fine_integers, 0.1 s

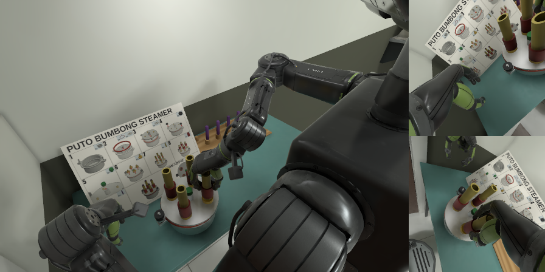R 315 115 975, 0 -1 -100, 80 60 0, 30, tips 15 24 125, 23 69 125, 6 70 125, -10 43 56, -22 42 51. L 369 369 972, 0 0 -100, -93 36 0, 41, tips 15 -19 124, 23 -75 125, 6 -75 125, -10 -40 66, -22 -39 60. Base. Camera 11 356 1470, 61 -49 -62, -66 -75 -6
31531,11533,97528,14010,28064,-76,2981,1461,2435,12453,2333,6856,12496,605,6976,12518,-989,4320,5587,-2176,4210,5067,36875,36908,97200,-17827,25843,6,4056,1511,-1930,12403,2344,-7474,12532,648,-7499,12504,-969,-4000,6647,-2155,-3944,6004,0,0,0

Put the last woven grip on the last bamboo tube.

31537,11536,97176,14011,28064,-70,1496,1526,3351,12297,2276,6463,12410,605,6405,12341,-1001,4345,5580,-2138,4211,5057,36871,36917,97202,-17824,25837,19,4079,1522,-1914,12414,2340,-7387,12484,602,-7503,12515,-972,-4046,6614,-2144,-3890,5969,6,-15,-4
